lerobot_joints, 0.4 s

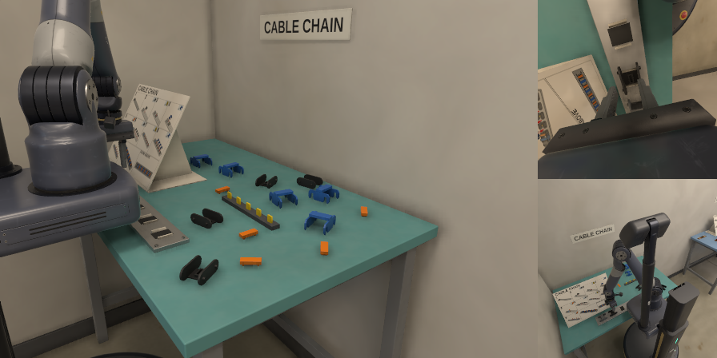R joints -60 37 118 0 25 147, 214 270 82, 0 0 -100, -100 -4 0, 38. Torso joints 538. Base. Camera -74 -835 414, 57 75 -33, 80 -60 1
{"j1.pos": -60.2, "j2.pos": 36.7, "j3.pos": 118.2, "j4.pos": 0.3, "j5.pos": 24.9, "j6.pos": 147.4, "grip.pos": 35, "t1.pos": 537.5, "forward.pos": 0.0, "left.pos": 0.0, "turn_left.pos": 0.0}

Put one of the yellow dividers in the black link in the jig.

{"j1.pos": -48.6, "j2.pos": 22.4, "j3.pos": 119.4, "j4.pos": -0.1, "j5.pos": 38.4, "j6.pos": 120.7, "grip.pos": 26, "t1.pos": 537.5, "forward.pos": 0.0, "left.pos": 0.0, "turn_left.pos": 0.0}
